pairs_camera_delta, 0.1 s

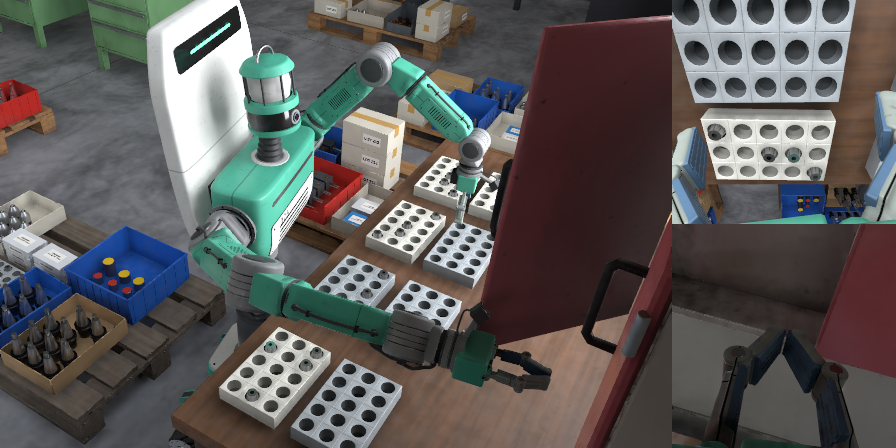R 320 238 1035, 93 25 -27, -37 54 -75, 3. L 365 -40 1939, -4 80 60, -33 56 -77, 116. Base. Camera 2100, 4 -80 -60

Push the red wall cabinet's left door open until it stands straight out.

R: position x=-6 y=-11 z=+16 rotation rx=+0.1 ry=-0.4 rz=-0.3 grip=+4 | L: position x=+0 y=+0 z=+0 rotation rx=-0.1 ry=+0.0 rz=+0.0 | base forward=+0 left=+0 turn_left=+0.0
